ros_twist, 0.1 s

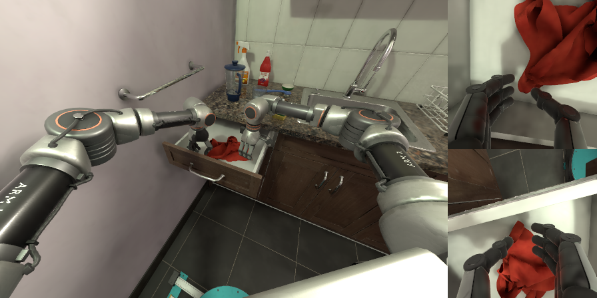R 623 -243 95, 0 0 -100, -68 73 0, 31, tips 0 -25 145, 23 24 146, 0 24 146, -23 24 147. L 679 -13 95, 1 0 -100, -48 -88 -1, 28, tips 0 24 145, 23 -22 147, 0 -22 147, -23 -22 147. Base. Head -12 43. Camera 131 -16 611, 72 -15 -68, -20 -98 0

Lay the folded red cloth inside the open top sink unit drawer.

right_twist: {linear: {x: -0.001, y: -0.025, z: -0.061}, angular: {x: -0.01, y: 0.01, z: -0.19}}
right_gripper: {position: 0.031}
right_thumb: {thumb_x: 0.000, thumb_y: 0.000, thumb_z: 0.000}
right_index: {index_x: 0.000, index_y: 0.000, index_z: 0.000}
right_middle: {middle_x: 0.000, middle_y: 0.000, middle_z: 0.000}
right_ring: {ring_x: 0.000, ring_y: 0.000, ring_z: 0.000}
left_twist: {linear: {x: -0.012, y: 0.002, z: -0.062}, angular: {x: 0.02, y: -0.04, z: -0.22}}
left_gripper: {position: 0.028}
left_thumb: {thumb_x: 0.000, thumb_y: 0.000, thumb_z: 0.000}
left_index: {index_x: 0.000, index_y: 0.000, index_z: 0.000}
left_middle: {middle_x: 0.000, middle_y: 0.000, middle_z: 0.000}
left_ring: {ring_x: 0.000, ring_y: 0.000, ring_z: 0.000}
cmd_vel: {linear: {x: 0.000, y: 0.000}, angular: {z: 0.00}}
head: {pan: 0.00, tilt: 0.00}
